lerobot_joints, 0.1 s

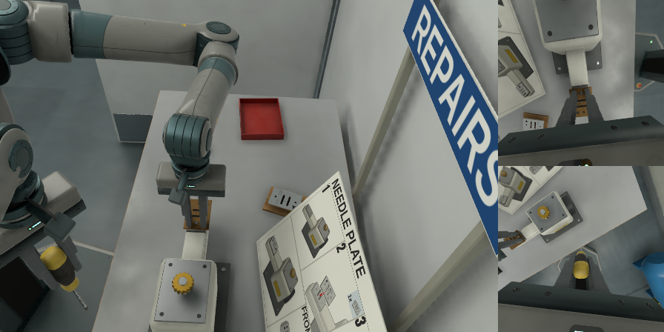R joints 98 36 -74 135 -70 100 -53, 397 -139 291, 0 0 -100, -42 -91 0, 29. L joints 77 32 -80 118 81 -97 9, 510 111 121, 0 0 -100, -97 -25 0, 20. Torso joints 667. Base. Camera 724 -343 870, -15 64 -75, 96 27 4
{"right_j1.pos": 98.4, "right_j2.pos": 36.3, "right_j3.pos": -73.9, "right_j4.pos": 135.4, "right_j5.pos": -70.2, "right_j6.pos": 99.7, "right_j7.pos": -53.2, "right_grip.pos": 23, "left_j1.pos": 77.2, "left_j2.pos": 32.2, "left_j3.pos": -80.4, "left_j4.pos": 118.1, "left_j5.pos": 81.4, "left_j6.pos": -97.4, "left_j7.pos": 8.9, "left_grip.pos": 16, "t1.pos": 667.0, "forward.pos": 0.0, "left.pos": 0.0, "turn_left.pos": 0.0}

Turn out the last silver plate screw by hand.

{"right_j1.pos": 98.4, "right_j2.pos": 36.3, "right_j3.pos": -73.8, "right_j4.pos": 135.4, "right_j5.pos": -70.2, "right_j6.pos": 99.7, "right_j7.pos": -53.2, "right_grip.pos": 0, "left_j1.pos": 77.2, "left_j2.pos": 32.0, "left_j3.pos": -80.5, "left_j4.pos": 117.8, "left_j5.pos": 81.4, "left_j6.pos": -97.4, "left_j7.pos": 8.8, "left_grip.pos": 16, "t1.pos": 667.1, "forward.pos": 0.1, "left.pos": 0.0, "turn_left.pos": 0.0}
